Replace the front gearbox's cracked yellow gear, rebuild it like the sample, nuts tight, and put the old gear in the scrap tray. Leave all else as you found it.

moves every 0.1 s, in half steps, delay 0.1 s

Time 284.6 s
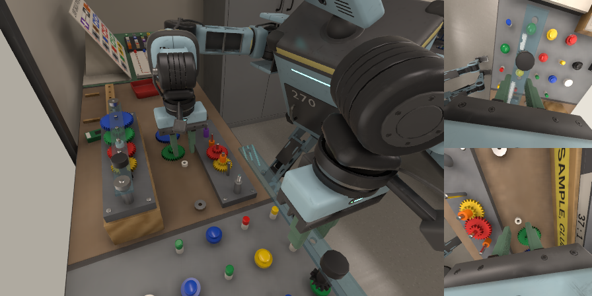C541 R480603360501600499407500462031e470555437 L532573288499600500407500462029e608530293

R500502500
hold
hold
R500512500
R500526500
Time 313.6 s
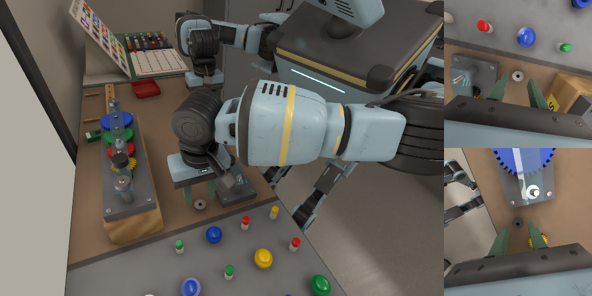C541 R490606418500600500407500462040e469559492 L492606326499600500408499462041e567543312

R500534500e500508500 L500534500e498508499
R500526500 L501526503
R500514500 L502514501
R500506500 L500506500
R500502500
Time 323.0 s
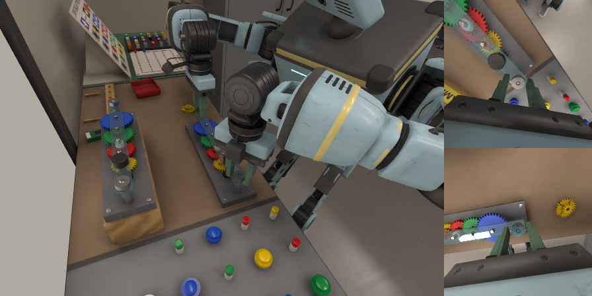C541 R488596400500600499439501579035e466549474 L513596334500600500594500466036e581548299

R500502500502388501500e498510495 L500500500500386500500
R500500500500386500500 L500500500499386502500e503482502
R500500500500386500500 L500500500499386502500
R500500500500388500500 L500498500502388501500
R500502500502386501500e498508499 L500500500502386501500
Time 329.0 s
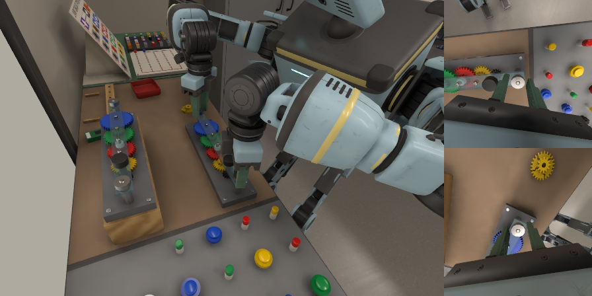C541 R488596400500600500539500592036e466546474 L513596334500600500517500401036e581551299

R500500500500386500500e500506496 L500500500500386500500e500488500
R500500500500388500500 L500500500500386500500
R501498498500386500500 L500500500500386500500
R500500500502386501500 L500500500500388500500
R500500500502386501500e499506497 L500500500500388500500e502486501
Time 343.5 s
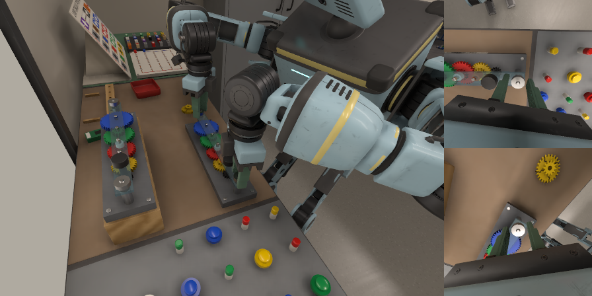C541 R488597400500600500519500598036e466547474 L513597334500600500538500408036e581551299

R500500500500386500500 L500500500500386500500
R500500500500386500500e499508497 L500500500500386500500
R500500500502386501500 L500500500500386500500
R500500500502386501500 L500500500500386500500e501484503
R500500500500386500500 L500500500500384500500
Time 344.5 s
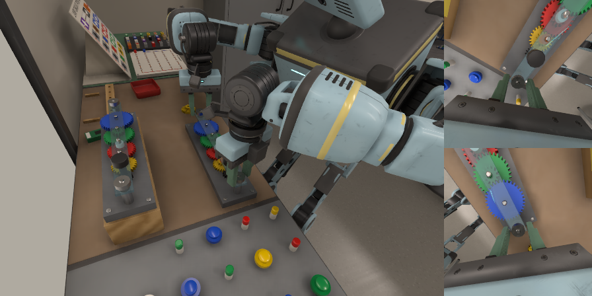C541 R488597400500600499404500472036e465552473 L513597334500600501566500575036e581546299

R502500501502386501500e499504497 L500500500500386500500e503480504
R500500500500384500500 L500500500500386500500
R500500500500384500500 L500500500500386500500
R500500500500386500500e500504496 L500500500500386500500
R500500500500386500500 L500500500500386500500
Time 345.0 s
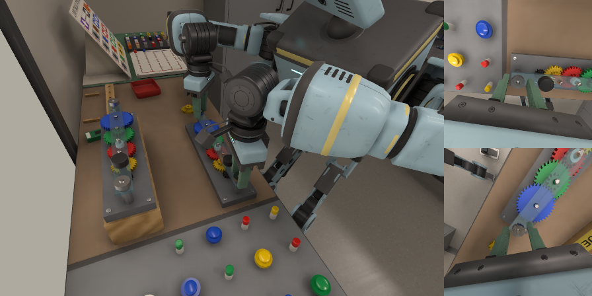C541 R488597400500600500488500401036e465555473 L513597334500600500456499590036e582541300

R500500500500384500500 L500498500500384500500
R500500500500386500500 L500498500500384500500e502480505
R498500499500412500478 L500500500500410500478
R500500500500456500500 L500500500500456500500
R500500500500488500500
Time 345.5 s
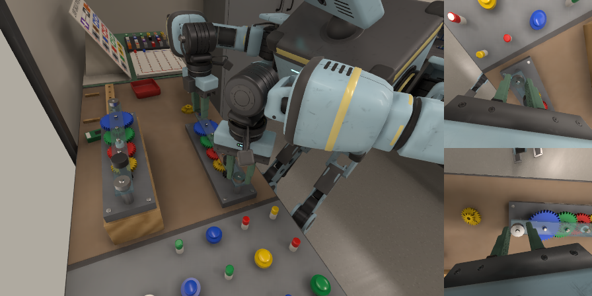C541 R488597400500600500565500424027e465557472 L513596334500600500404500528026e582538301

hold
R501500498500526500500 L500500500500526500500
R501500498500570500500e501490498 L500500500500570500500
R501500498500602500500 L500500500500602500500
R500500500500614500500 L500500500500612500500e499510497
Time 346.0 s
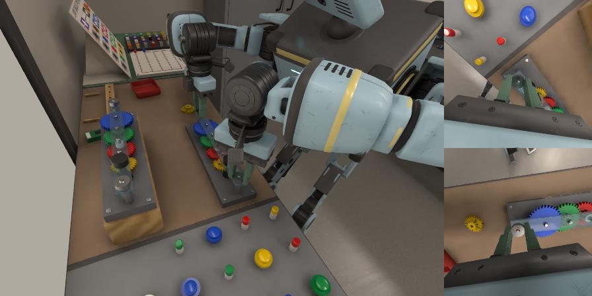C541 R488597400500600500529500404025e465556473 L513597334500600500424500566025e582540301

R500500500500616500500 L500500500500614500500
R501500498500616500500e500490504 L500500500500614500500
R501500498499614502500 L500500500500614500500
R501500498499612502500e500488504 L500500500500614500500
R501500498500614500500 L499500502500614500500
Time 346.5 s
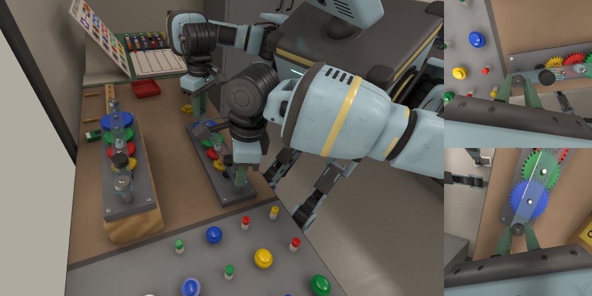C541 R488597400500600500430500429025e465553473 L513597334500600500520500598025e582543300

R501500498498614499500 L499500502500614500500
R501500498497614501500e503488504 L499500502500614500500
R501500498499612502500 L499500502500612500500
R501500498499614502500 L499500502500614500500e497504501
R501500498499614502500 L499500502500614500500
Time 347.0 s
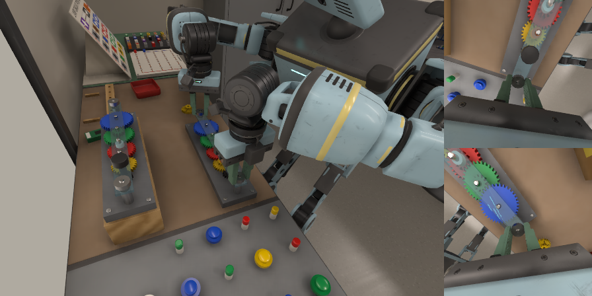C541 R488597400500600500401500516025e465551473 L513597334500600500591500541025e581547299

R501500498499614502500e501490503 L499500502500614500500
R501500498499614502500 L499500502500614500500
R501500498500598500500 L499500502500600500500
R501500498500572500500e501490503 L499500502500572500500
R501500498498554499500 L500500500500554500500
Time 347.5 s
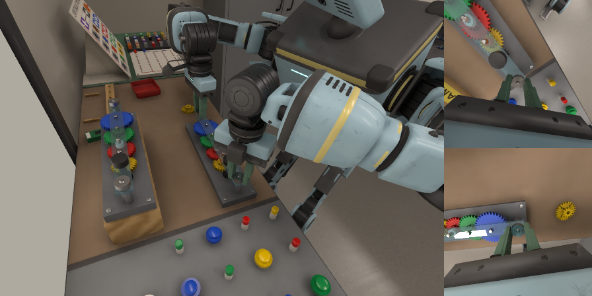C541 R488597400500600500457500590025e466550474 L513597334500600500585501447025e581549299

R501500498500548500500 L502500501500550500500
R500500500500550500500 L502500501500548500500
R500500500497550501500 L502500501500548500500
R500500500497538501500 L500500500500540500500
R500500500500518500500
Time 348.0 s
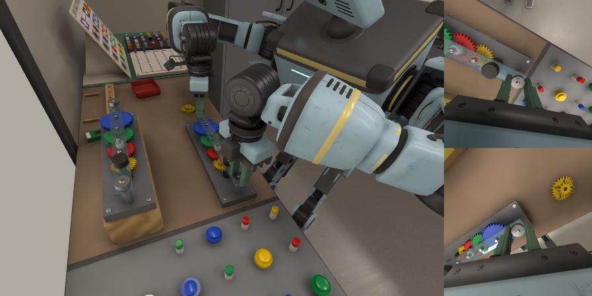C541 R488597400500600499502501600025e466548474 L513597334499600500553501415026e581551299

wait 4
L500502500
hold
L500502500500502500500
hold
hold
R500500500500520500500 L500502500500516500500
R500500500500538500500e503488499 L500502500500530500500
R500500500500544500500 L500502500500534500500
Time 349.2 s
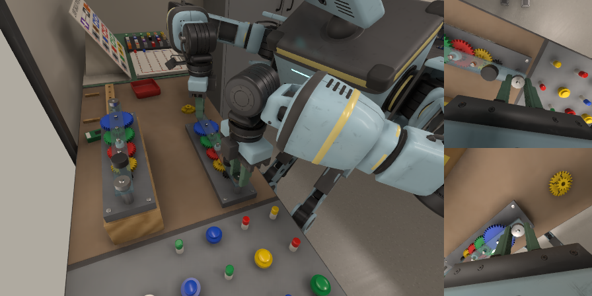C541 R488597400500600500513500599025e466547474 L513597334499600500545501411026e581551299

R500500500500546500500 L500502500500532500500
R500500500500546500500 L500502500500522500500
R500500500500544500500
R500500500500528500500
R500500500500512500500
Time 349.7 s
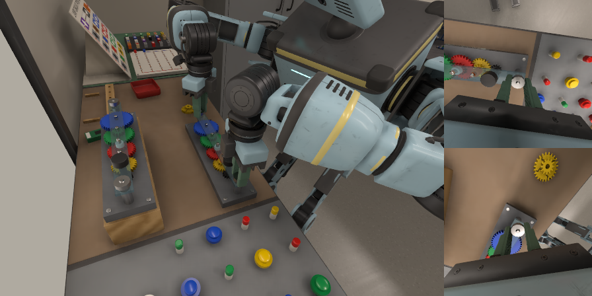C541 R488597400500600500549500587026e466547474 L513597334499600500528501404025e581552299

hold
hold
L500502500500518500500e496494503
L500502500500536500500
L500502500500544500500
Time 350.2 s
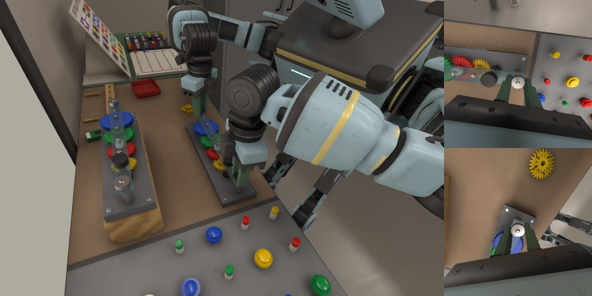C541 R488597400500600500551500586025e466547474 L513597334499600500520501402026e581551299

L500502500500548500500
L500502500498548499500
L500502500498544499500
L500502500500528500500
hold
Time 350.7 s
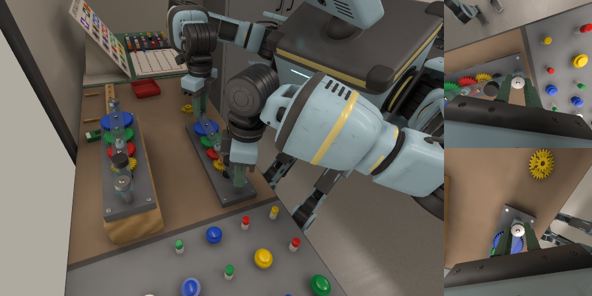C541 R488597400500600500551500586025e466547474 L513597334500600500482500402026e580552299

hold
L500500500500500500515
L500500500500500500511
hold
hold
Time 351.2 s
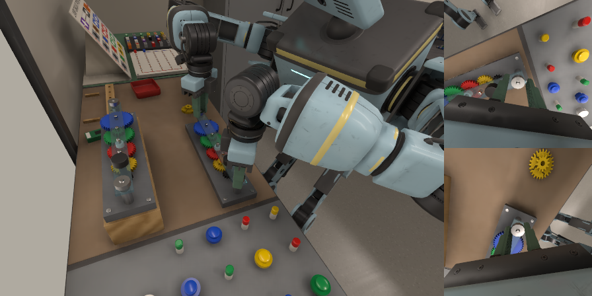C541 R488597400500600500551500586025e466547474 L513597334500600500480500402037e581552299

L500500500500494500500
L500500500500458500500
L500500500500418500500
L500500500500398500500e499488502
L499500502500394500500
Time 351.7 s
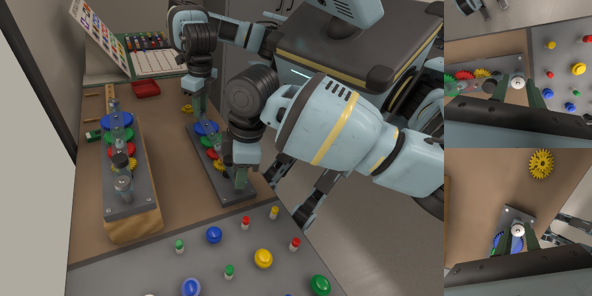C541 R488597400500600500551500586025e466547474 L513597334500600500520500402037e581551299

L499500502500394500500
L500500500500394500500
L500500500500396500500e504488500
L500500500499396502500
L500500500499396502500
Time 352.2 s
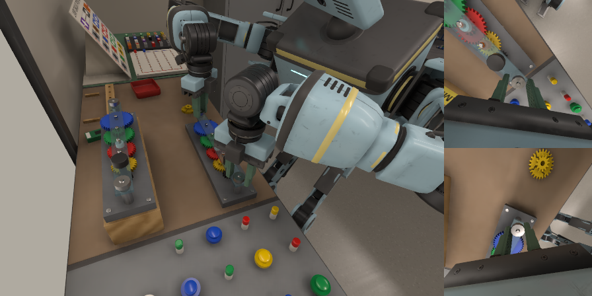C541 R488597400500600500551500586025e466547474 L513597334500600500593500463037e581548299

L500500500502394501500
L500500500502394501500
L501500498500396500500e504486500
L500500500500394500500
L500498500500394500500
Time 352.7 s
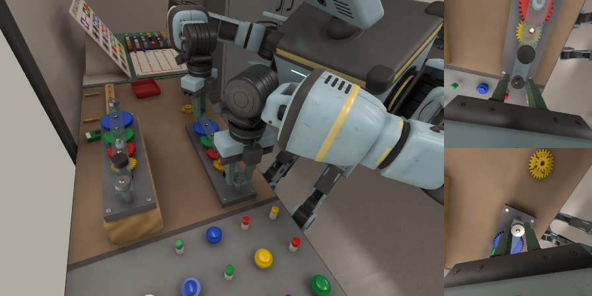C541 R488597400500600500551500586025e466546474 L513597334500600500583500556037e581546299

L500502500500396500500
L500500500500404500478e503484502
L500500500500438500500
hold
L500500500500496500500
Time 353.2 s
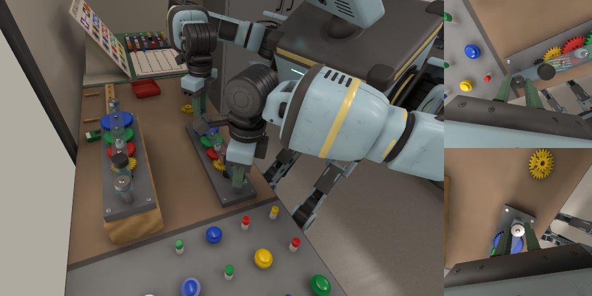C541 R488597400500600500551500586025e466546474 L513597334500600500522500598026e582543300

L500500500500502500500
L500500500500518500500
L500500500500534500500
L500500500500542500500
L500500500500546500500
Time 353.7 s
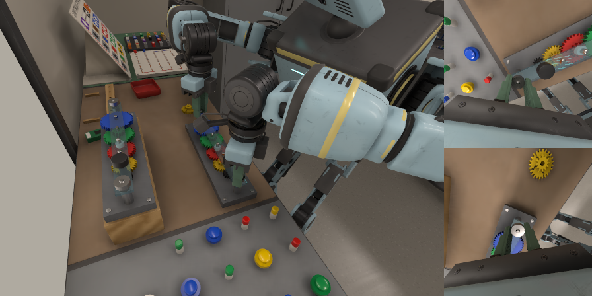C541 R488597400500600500551500586025e466546474 L513597334500600500535500594026e582544300

L500500500500548500500
L500500500500544500500
L500500500500528500500
hold
hold
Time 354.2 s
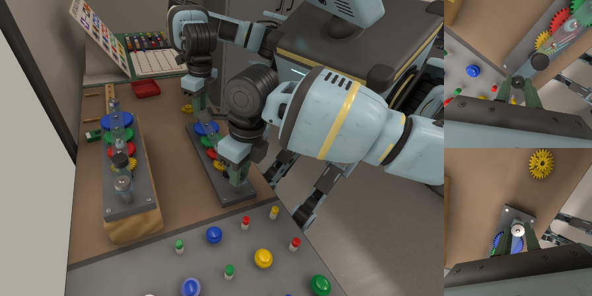C541 R488597400500600500551500586025e466546474 L513597334500600500563500578026e581545299

L500500500500514500500
L500500500500528500500
L500500500500534500500
L500500500500532500500
L500500500500522500500
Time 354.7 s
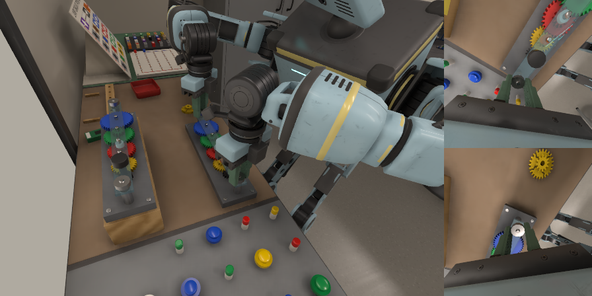C541 R488597400500600500551500586025e466546474 L513597334500600500576500564026e581546299

hold
hold
R500500500500500500515 L500500500500502500515
R500500500500500500512 L500500500500502500512
hold
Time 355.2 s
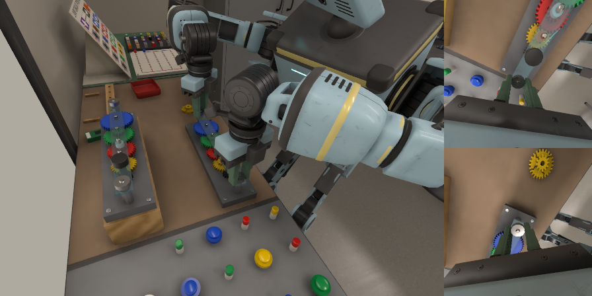C541 R488597400500600500551500586038e466546474 L513597334500600500580500560036e581547299

hold
R500498500
R500494500 L500494500
R500488500 L500488500
R500478500 L500478500
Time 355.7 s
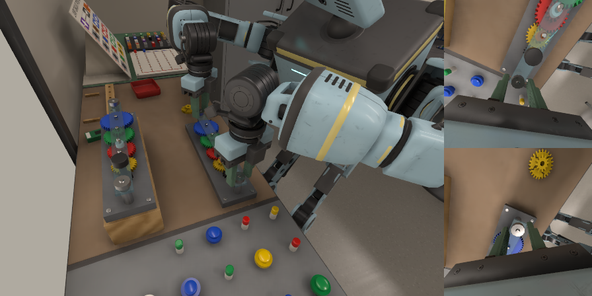C541 R488596400500600500551500586037e466546474 L513597334500600500580500559038e581546299

R497472505500500500504 L502468501500500500516
R485468531 L510440506
R473468561 L520414509500500500524e515450506
R464478581 L525402512
R463494587e522514592 L525408512
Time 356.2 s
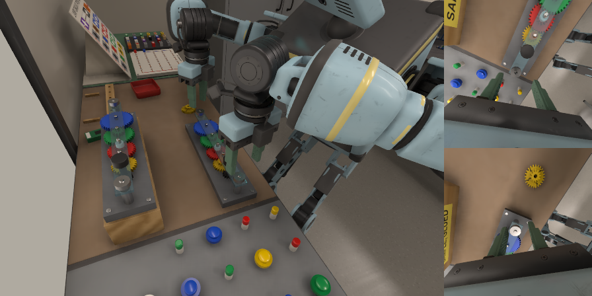C541 R484588409500600500551500586041e469546486 L516581336499600500581500559070e584536301

R463516582 L518424508
R464534576 L513446505
R472552558 L508472502
R482562536
R493556517 L501500498
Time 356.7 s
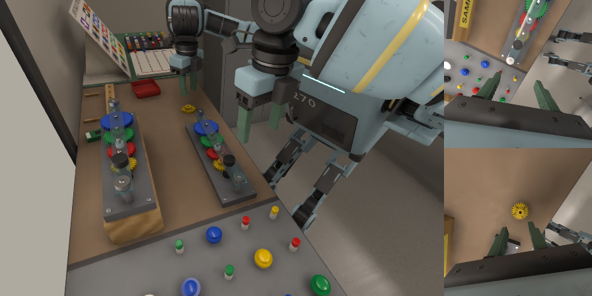C541 R476595427500600499551501586041e474552503 L520566337499600501581500559070e586531302

R496542507
R499522502
R500508500
hold
hold
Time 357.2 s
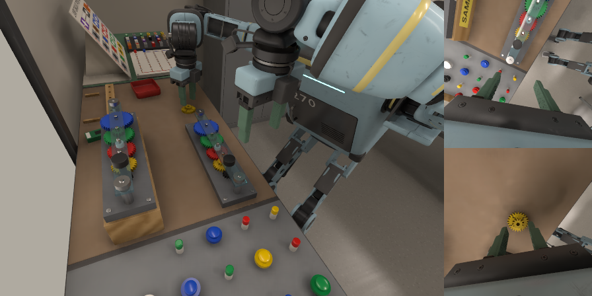C541 R475604429500600500551500586041e475556506 L520566337500600501581500559070e586531302

R500510500
R500518500
R502522501
R500522500
R499520502
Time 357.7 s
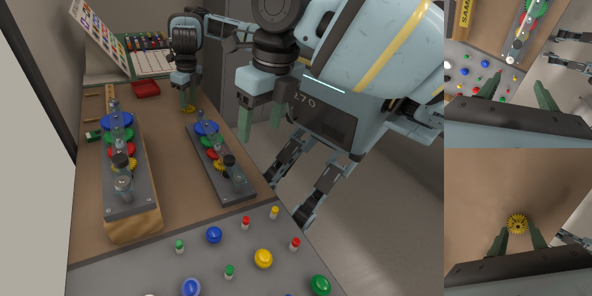C541 R475608429500600500551500586041e475557506 L520566337500600501581500559070e586531302

R500514500
hold
hold
R500500500500500500474
hold
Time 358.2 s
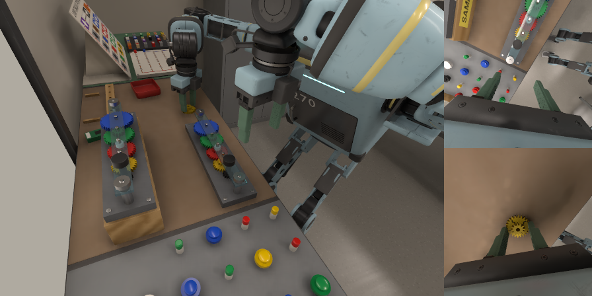C541 R475610429500600500551500586040e475558507 L520566337500600501581500559070e586531302

hold
hold
hold
hold
R500488500
R500476500
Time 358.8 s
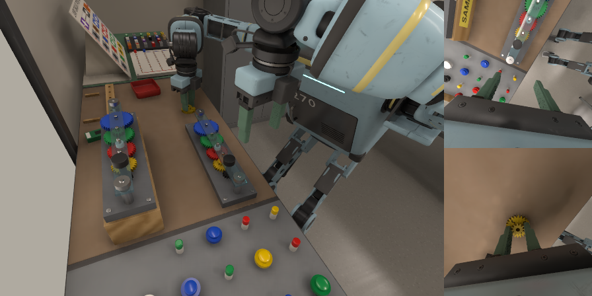C541 R475609429500600500551500586026e475558507 L520566337500600501581500559070e586531302

R500458500
R496444503e503478499
R470444520
R442454539
R423474551
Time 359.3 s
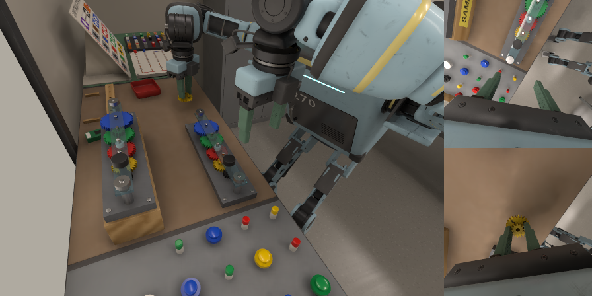C541 R469597434500600499551501586026e477555509 L520566337500600501581500559070e586531302

R419492555
R415500558
R415500558 L500500500
R415500558
R415500558
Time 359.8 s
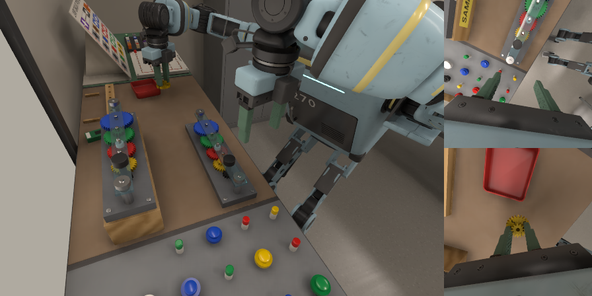C541 R448595447500600499551501586026e481557515 L520566337500600501581500559070e586531302

R417502554
R424504549
R443508537
R461512524
R482508511
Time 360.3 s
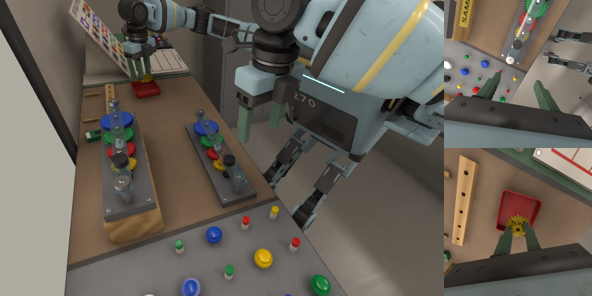C541 R430596460500600499551501586026e481558515 L520566337500600501581500559070e586531302

hold
R500500500
Re503494499
hold
hold
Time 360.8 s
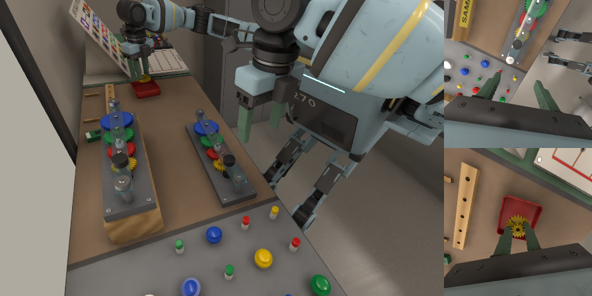C541 R428597461500600499551501586026e481557515 L520565337499600501581500559070e586530302

R501518498
R501536498
R500550500
R500550500
R500536500
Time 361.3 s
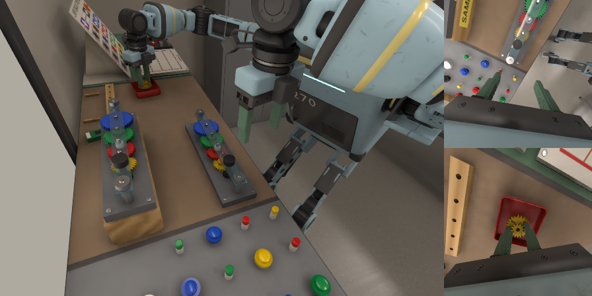C541 R428607461500600499551501586026e482559516 L520566337500600501581500559070e586530302

R500518500
R500506500
hold
hold
R500500500498500499514
R500500500498500499513
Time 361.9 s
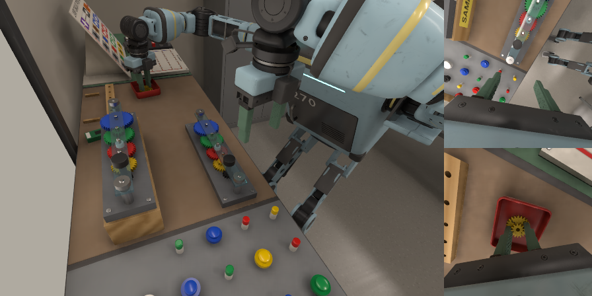C541 R428609460500600499551501586027e482560516 L520566337500600501581500559070e586530302

hold
hold
R500496500
R500490500
R500482500
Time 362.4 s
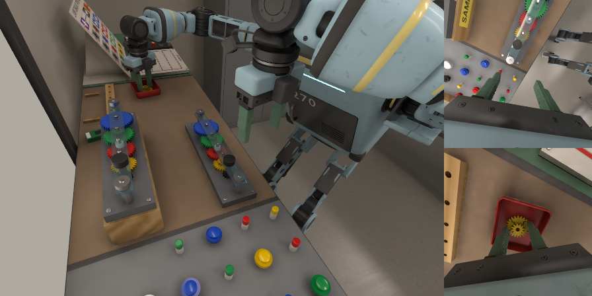C541 R428608461500600499551501586039e482560516 L520566337500600501581500559070e586530302

R500476500
R500472500
R500474500
R505458503500500500516
R517430507
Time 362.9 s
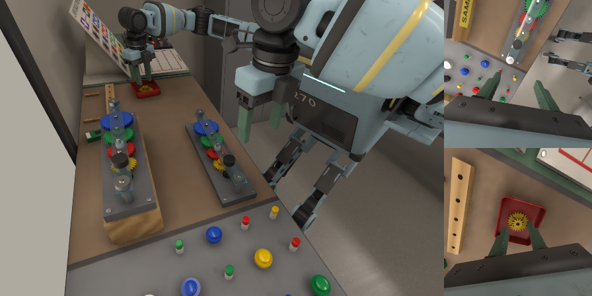C541 R429600461500600498551501586048e482558516 L520566337500600501581500559070e586530302

R525408509502500501521
R526406510
R522418510501498498500e502480497
R517436507e500480496
R511458504
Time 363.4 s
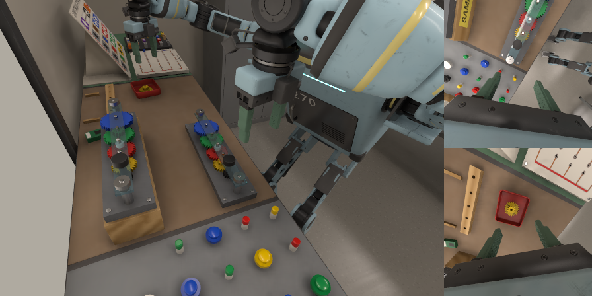C541 R434578463500600499550501586069e482554516 L520566337500600501581500559070e586530302

R506482501
R500496500
hold
hold
hold
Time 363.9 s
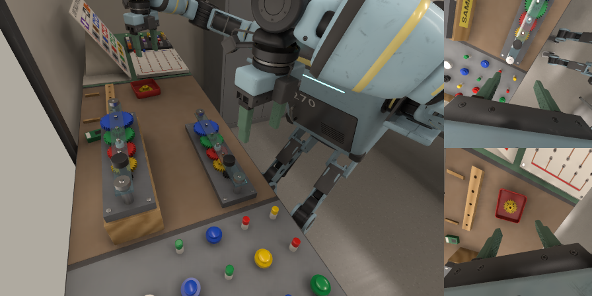C541 R435575464500600499550501586069e482553516 L520566337500600501581500559070e586531302

hold
hold
hold
hold
hold
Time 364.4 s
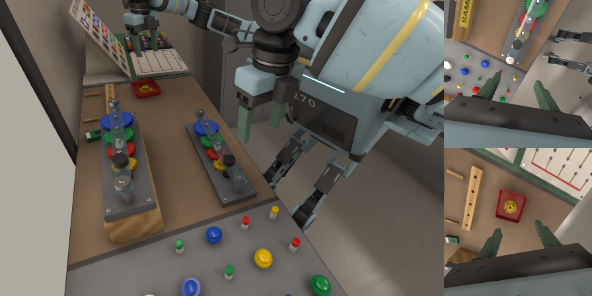C541 R435575464500600499550501586069e482553516 L520566337500600501581500559070e586531302

hold
hold
hold
hold
hold
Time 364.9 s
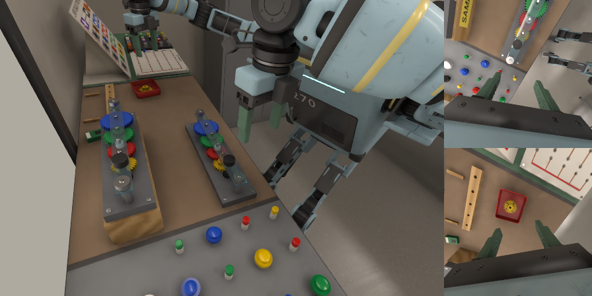C541 R435575464500600499550501586069e482553516 L520566337500600501581500559070e586531302

done
